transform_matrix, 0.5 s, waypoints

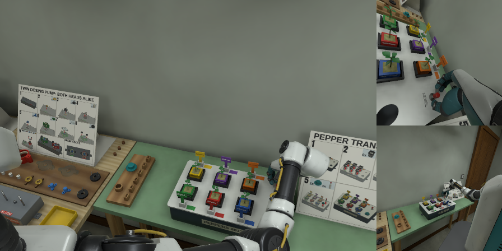R 482 -572 117, 0 0 -100, 89 45 0, 28, tips 15 25 124, 24 69 125, 7 69 126, -10 40 65, -22 39 59. Base. Camera -271 -328 997, 78 5 -63, 2 -100 -6
matrix: -0.454 0.891 -0.002 0.482 0.891 0.454 -0.003 -0.572 -0.002 -0.003 -1.000 0.117; gripper: 0.028; thumb: 0.015 0.025 0.124; index: 0.024 0.069 0.125; middle: 0.007 0.069 0.126; ring: -0.010 0.040 0.065; little: -0.022 0.039 0.059
base: 0.000 0.000 0.000

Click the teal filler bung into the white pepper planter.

matrix: -0.443 0.897 -0.002 0.493 0.897 0.443 -0.003 -0.551 -0.002 -0.003 -1.000 0.168; gripper: 0.042; thumb: 0.015 0.018 0.124; index: 0.024 0.076 0.125; middle: 0.007 0.076 0.126; ring: -0.010 0.040 0.066
